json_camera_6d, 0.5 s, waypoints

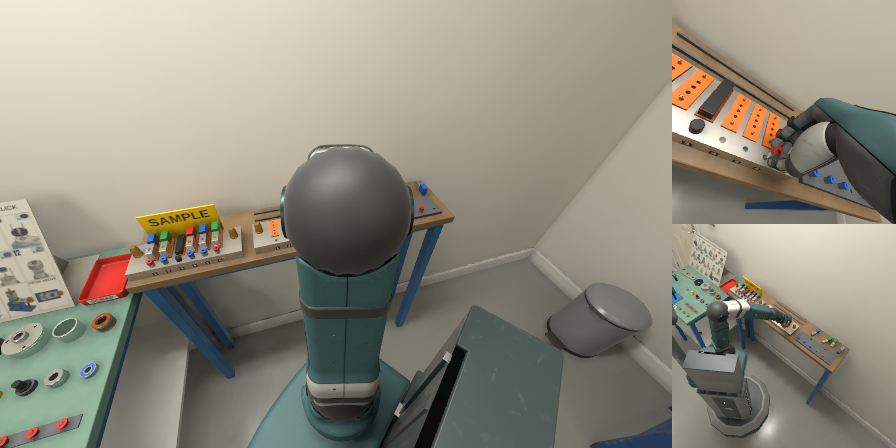R -15 -12 778, 0 71 70, -2 -70 71, 9, tips 15 33 125, 24 56 126, 7 57 125. Base. Head -53 44. Camera 600, 0 -72 -69
{"arm": {"position": [-0.015, -0.012, 0.778], "rotation": [-1.000, 0.009, -0.013, -0.016, -0.703, 0.711], "gripper": 0.009, "thumb": [0.015, 0.033, 0.125], "index": [0.024, 0.056, 0.126], "middle": [0.007, 0.057, 0.125]}, "base": [0.000, 0.000, 0.000], "head": [-0.924, 0.768]}

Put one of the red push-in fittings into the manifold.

{"arm": {"position": [-0.017, -0.009, 0.782], "rotation": [-1.000, -0.004, -0.014, -0.008, -0.674, 0.738], "gripper": 0.000, "thumb": [0.016, 0.038, 0.123], "index": [0.023, 0.051, 0.125], "middle": [0.006, 0.055, 0.124]}, "base": [0.000, 0.000, 0.000], "head": [-0.923, 0.767]}
